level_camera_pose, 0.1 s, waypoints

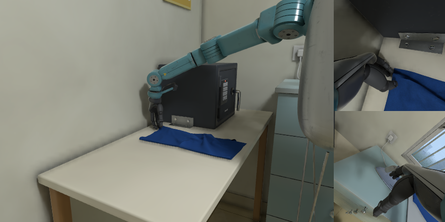R 677 -34 947, 0 100 0, 51 1 86, 96, tips 15 -12 123, 21 106 124, 4 106 125. L -38 315 1066, 20 88 -42, 37 -47 -80, 24, tips 15 -28 124, 21 -66 125, 4 -66 125. Camera 1091, 0 23 97, 100 1 0
R669492487500600500551501586096t500500500i500500500m500500500 L491579517520588458537453420024t500500500i500500500m500500500

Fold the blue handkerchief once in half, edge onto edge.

R669491487500600500551500586096 L490579520511596475536472411024t500501500m500500499
